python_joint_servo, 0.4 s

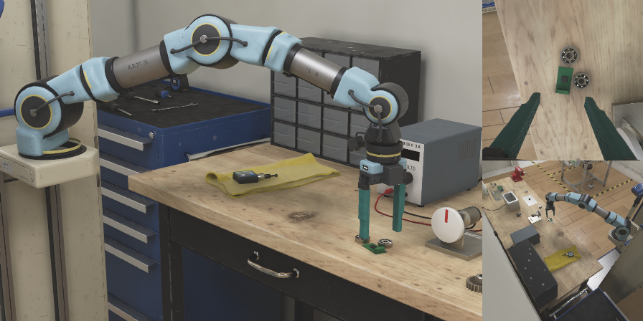R joints 55 63 -14 50 14 68 37, 511 -761 950, 0 -1 -100, 97 -24 0, 66. Torso joints 723. Camera -634 -1681 1501, 63 73 -28, 76 -65 -1
arm.servo_j([0.962, 1.102, -0.253, 0.871, 0.240, 1.186, 0.643])
arm.gripper.move(0.066)
torso.move(0.723)

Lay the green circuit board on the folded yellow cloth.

arm.servo_j([0.962, 1.104, -0.258, 0.867, 0.246, 1.190, 0.672])
